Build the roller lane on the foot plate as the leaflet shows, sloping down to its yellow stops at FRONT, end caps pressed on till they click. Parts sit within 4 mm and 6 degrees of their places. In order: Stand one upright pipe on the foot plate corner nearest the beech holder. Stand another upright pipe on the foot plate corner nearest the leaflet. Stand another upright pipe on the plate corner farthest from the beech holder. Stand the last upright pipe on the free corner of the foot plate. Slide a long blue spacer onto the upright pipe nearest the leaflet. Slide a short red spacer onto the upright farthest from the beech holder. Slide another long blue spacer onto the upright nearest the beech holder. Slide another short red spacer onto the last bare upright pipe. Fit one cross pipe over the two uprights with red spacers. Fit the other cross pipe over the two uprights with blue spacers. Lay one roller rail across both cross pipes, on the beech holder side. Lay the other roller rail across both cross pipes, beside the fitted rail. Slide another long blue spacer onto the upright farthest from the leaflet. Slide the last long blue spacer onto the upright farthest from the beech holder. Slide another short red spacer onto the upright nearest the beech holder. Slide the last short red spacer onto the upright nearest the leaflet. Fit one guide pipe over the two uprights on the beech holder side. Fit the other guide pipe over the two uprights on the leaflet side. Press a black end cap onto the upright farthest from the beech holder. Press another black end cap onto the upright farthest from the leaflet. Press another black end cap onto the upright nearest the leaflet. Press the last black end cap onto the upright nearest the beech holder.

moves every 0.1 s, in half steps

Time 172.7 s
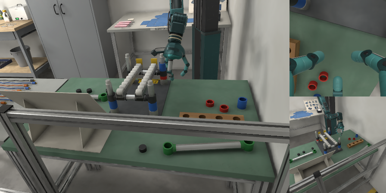C533 R523625485500600502548499588053t500465653i530518653m470517653e536587561

R506560439496474499500
R506540453496482499500
R505520475496490499500
hold
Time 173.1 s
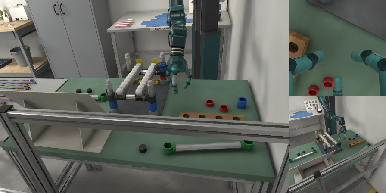C533 R524636472500600501532499595053t500465653i530518653m470517653e536581555

hold
hold
R500500500500500500500 B499500501
B493500511
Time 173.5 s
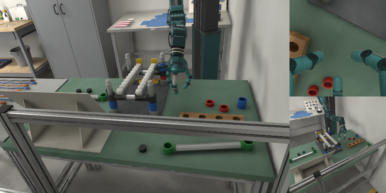C533 R524637473500600500532500595053t500465653i530518653m470517653e536582555

B481500528
B471499544
R513498502 B468499550
R513498502 B472499543
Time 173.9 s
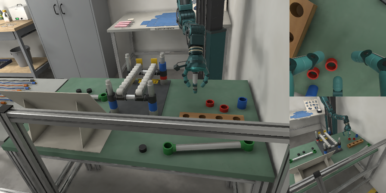C533 R550637472500600500521500598053t500465653i530518653m470517653e552582555

B482499527
R488500499 B496500513
R480502498 B509500513
R485502497 B519500527
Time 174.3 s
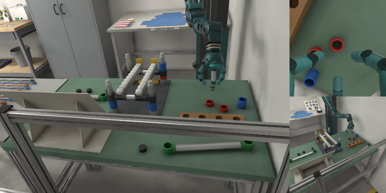C533 R563636472500600500515500599053t500465653i530518653m470517653e559582555

B527501544
B533502558
B538502567
R503500499 B542503571
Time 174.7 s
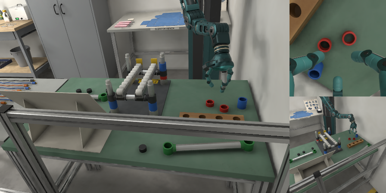C533 R574637467500600500499500600053t500465653i530518653m470517653e557582548

B543503573
B542503570
B538502564
B532502554
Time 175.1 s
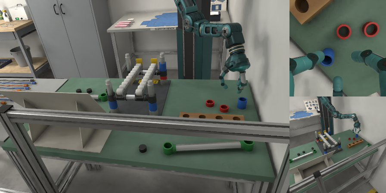C533 R586637462500600500481500598053t500465653i530518653m470517653e556582539

B524501542
R503500502 B516501527
hold
R496498502
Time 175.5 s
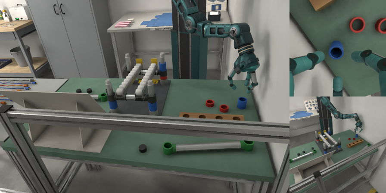C533 R595637461500600501470500595053t500465653i530518653m470517653e556582535

hold
hold
hold
hold
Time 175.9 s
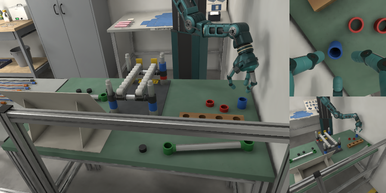C533 R595637461500600500470500596053t500465653i530518653m470517653e556582535

hold
hold
hold
R509522501
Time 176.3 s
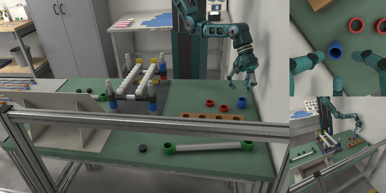C533 R595637461500600500470500596053t500465653i530518653m470517653e556582535

R516546501
R513560502
R506562502
R502560501
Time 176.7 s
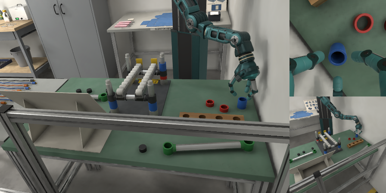C533 R597648462500600501470499595053t500465653i530518653m470517653e558580534

R500552500t500503500i497498500m503499500
R500534500t500506500i495497500m504497500
R500516500
R500504500t500506500i495497500m504497500
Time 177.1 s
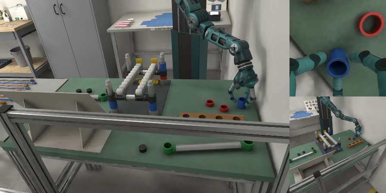C533 R597656462500600501470499595044t500470653i527515653m473515653e559578532

Rt500506500i495497500m504497500
Rt500505500i495497500m504497500
Rt500506500i495497500m504497500
Rt500502499i498499499m501499499
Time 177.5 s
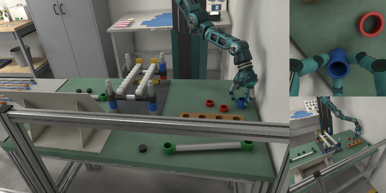C533 R597656462500600500470500595035t500475653i523513653m477514653e559578532

Rt500506498i492496497m507496497
Rt500511495i486492493m514492494
Rt500514494i482490491m517490492
hold
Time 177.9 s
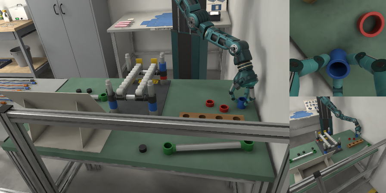C533 R597656462500600500470500595033t500476652i522513652m478513652e559578532

hold
R498472499
R494442501497500501500
R472418509497504501500
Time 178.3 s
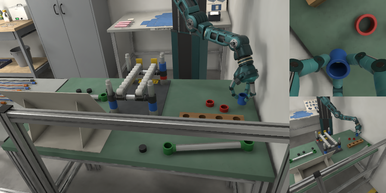C533 R596648462500600499471501596033t500476652i522513652m478513652e558581534

R448410520500506500500
R425408528503510499500
R407414536502512501500
R397424540502516501500
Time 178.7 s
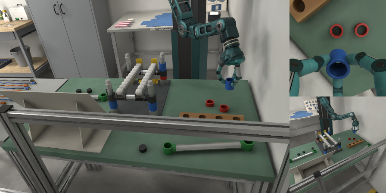C533 R580629468500600498478502598033t500476652i522513652m478513652e549589542

R393432542502520501500
R389442547503524502500
R386450552503526502500
R384458556502530501500
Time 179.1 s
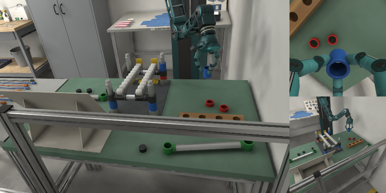C533 R556617478500600498495502600033t500476652i522513652m478513652e539595549

R382466557502534501500
R380474561503538502500
R381480563504540501500
R383486567503542499500
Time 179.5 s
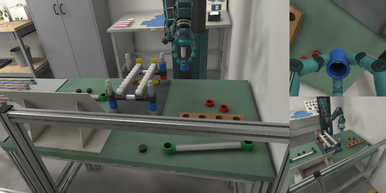C533 R532612491501600499523501597033t500476652i522513652m478513652e531598556

R385488568502546501500
R385490571501548503500
R387492572502550501500
R389494576503552502500
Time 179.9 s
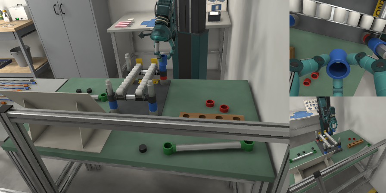C533 R508610506501600499555501584033t500476652i522513652m478513652e525601564

R389492579503552502500
R393490581502554501500
R393490584502556501500
R396490586502556501500
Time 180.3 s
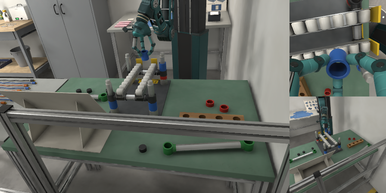C533 R485608523501600499583500556033t500476652i522513652m478513652e520601569

R396488586502554504500
R400486584501552506500
R409486578501548506500
R435494562502536501500
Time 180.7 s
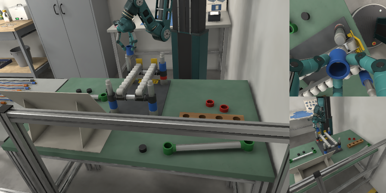C533 R466605540498600499597502524033t500476652i522513652m478513652e514601570

R461500546504526498500
R482504526
R493502510
hold
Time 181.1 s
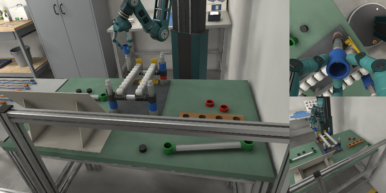C533 R462606544500600500599500516033t500476652i522513652m478513652e512601571

hold
R498510499500502500500
R497522501
R499528502
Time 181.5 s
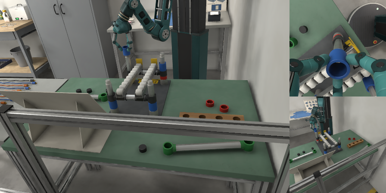C533 R462609544500600500599500515033t500476652i522513652m478513652e513601572

R500528500
R500530500
R500536500
R500546500
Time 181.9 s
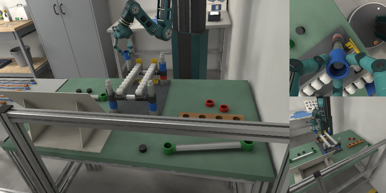C533 R462616544500600500599500515033t500476652i522513652m478513652e518602576

R500552500
R500556500
R500556500
R500552500
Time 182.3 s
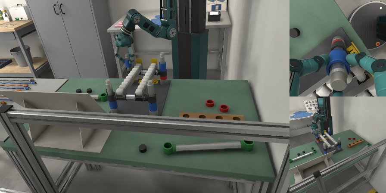C533 R462628544500600500599500515033t500476652i522513652m478513652e524603581

R500544500
R502526501
R500508500
hold
hold
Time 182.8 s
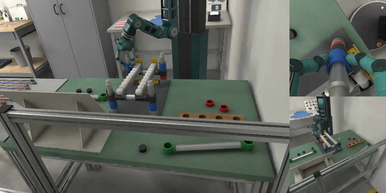C533 R462632544500600500599500515033t500476652i522513652m478513652e527603583

R500498500t500507498i492495497m508495497
Rt500499500i499500500m501500500
R500498500i501500500m499500500
R500494500t500499500i501501500m499501500
R500470500t500498500i502501500m498501500
R500440500t500497500m498501500
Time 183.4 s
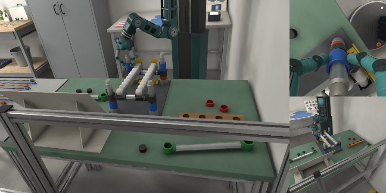C533 R462629544500600500599500515038t500474653i524514653m476514653e526603582

R498416499t500493500i505503500m495503500
R501410498500498500500
R508424491501496498500m497502500
R518448481501490498500
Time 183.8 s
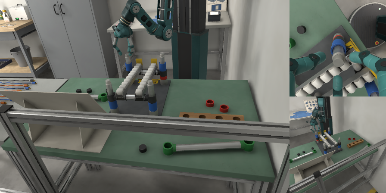C533 R463612544499600500599501516049t500467653i528516653m471517653e517602575

R541478455501478498500t500498500i502501500m498501500
R566500433500466500500
R585518420500460500500
R592530416498456499500
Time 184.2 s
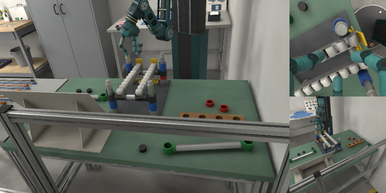C533 R472610533499600500594501534052t500465653i530517653m470517653e519602573

R597536416499454497500
R599536417499456497500
R601538421498458499500
R603540425497458498500
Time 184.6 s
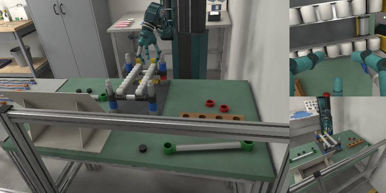C533 R496618514499600501576500565053t500465653i530517653m470518653e525602574

R604540426497458498500
R606540428498460499500
R608540429498462499500
R607542430499462497500
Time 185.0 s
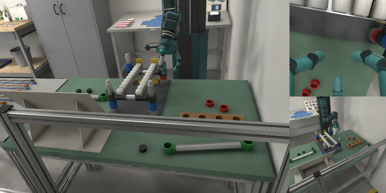C533 R518627499499600501554500584053t500465653i530517653m470518653e528602571

R606544432498464496500
R606544432498464496500
R606544432498464499500
R606546432498466499500
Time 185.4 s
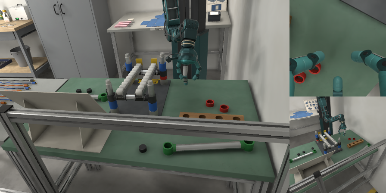C533 R540636485499600501530499595053t500465653i530517653m470518653e532600562

R600546436497468498500
R590544443498472496500
R570536456499478497500
R549526468498486499500
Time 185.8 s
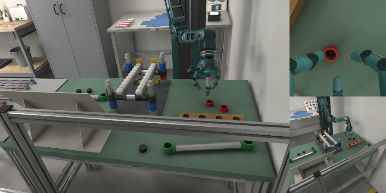C533 R559644474499600501510499600053t500465653i530517653m470518653e539596552

R524516483497492498500
R506506495
hold
hold
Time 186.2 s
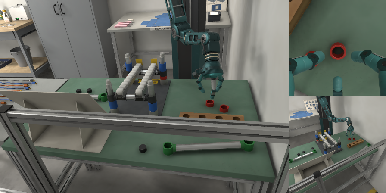C533 R563646471500600500506500600053t500465653i530517653m470518653e540595550

hold
R500532500
R500560500
R499568502502500501500
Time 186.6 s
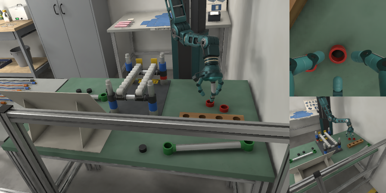C533 R563651471500600500506500600053t500465653i530517653m470518653e540596551

R498558499t500504500i497498500m503498500
R500538500t500506500i495497500m505497500
R500518500
Rt500506500i495497500m505497500
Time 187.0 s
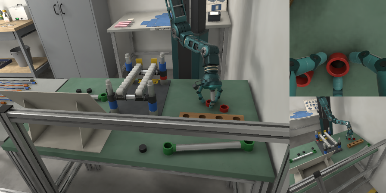C533 R563661471500600501506499600044t500470653i526515653m473515653e540595550

R500502500t500506500i495497500m505497500
Rt500506500i495497500m505497500
Rt500503500i495497500m505497500
Rt500505498i493496497m506496497
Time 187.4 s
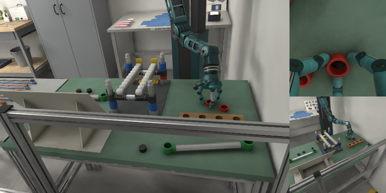C533 R563662471500600500506500600036t500475653i523513654m477514653e540595550

Rt500510496i487493494m512493494
Rt500514493i482490490m517490491
Ri483490491
hold
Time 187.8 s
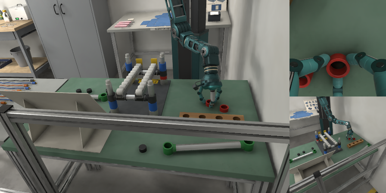C533 R563662471500600500506500600033t500476652i522513652m478513652e540595550

Rt500513495
hold
hold
R498474499
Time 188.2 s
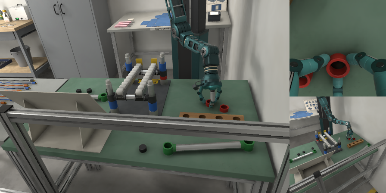C533 R562661471500600500506500600033t500476652i522513652m478513652e540595550

R496444499498502499500
R482420497498506499500
R465406495500510500500
R449398489502516501500
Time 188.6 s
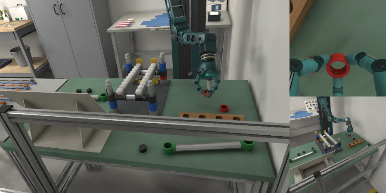C533 R558643470500600499511501599033t500476652i522513652m478513652e539596551

R439396487502520501500
R429400483502522501500
R422404483502522501500
R414412484502524501500
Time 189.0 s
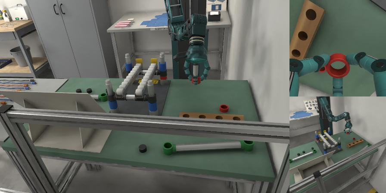C533 R542623467500600499527501596033t500476652i522513652m478513652e536593544

R405422483502528501500
R394440480500530500500
R387456480500532500500
R382470481502534501500
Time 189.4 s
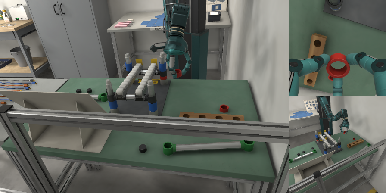C533 R523612464501600499545500589033t500476652i522513652m478513652e529589536

R380480483502534501500
R388486486500532500500
R400490489499528502500
R427504493501520503500
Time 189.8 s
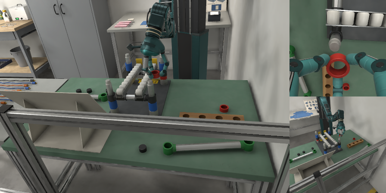C533 R497608460500600500566500575033t500476652i522513652m478513652e519584530

R455516495499514502500
R480512498
R494504498
hold
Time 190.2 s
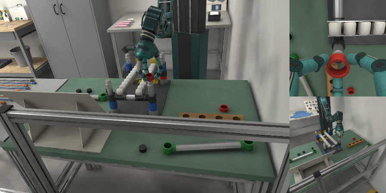C533 R493611459500600499569500572033t500476652i522513652m478513652e517583530

hold
R502512501502500501500
R502524501
R502530501
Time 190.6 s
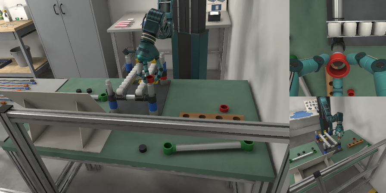C533 R493614460500600500569500572033t500476652i522513652m478513652e517584531

R500528500
R500530500
R500536500
R500546500
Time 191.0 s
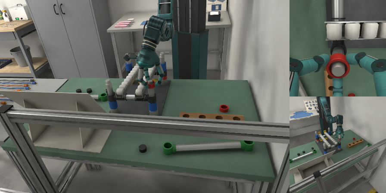C533 R493621459500600500569500572033t500476652i522513652m478513652e517586533

R502552501
R502552501
R500544500
R500526500
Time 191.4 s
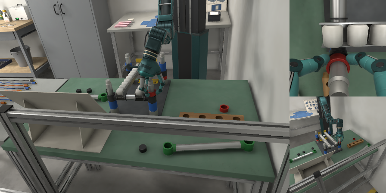C533 R493631459500600500569500572033t500476652i522513652m478513652e518587535

R499510502
hold
hold
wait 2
R500500500501500498500t500506498i492495497m508495497
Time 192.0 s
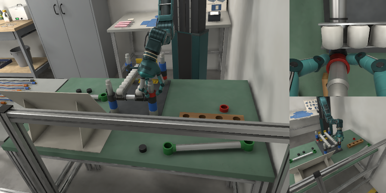C533 R493631460500600500569500572033t500476652i522513652m478513652e518588536

R500498500t500499500i499500500m501500500
Ri501500500m499500500
R500494500t500499500i501501500m499501500
R500468500t500498500i501501500m498501500
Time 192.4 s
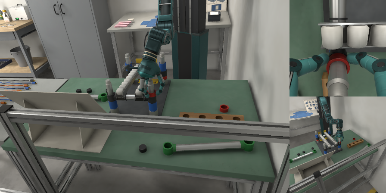C533 R493631460500600501569499572037t500474653i524514653m476514653e518588535

R500438500t500497500i502501500m498501500
R500414500t500493500i505503500m495503500
R503406499m496502500
R515424496500494500500t500496500
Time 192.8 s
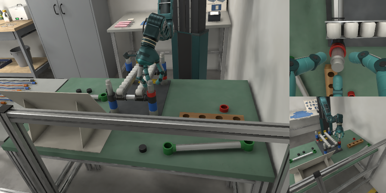C533 R493615460500600500569500572047t500468653i527516653m472516653e517585531

R535452492502488501500
R568490489503480499500t500498500i502501500m498501500
R597520487501472498500
R617542489500466500500
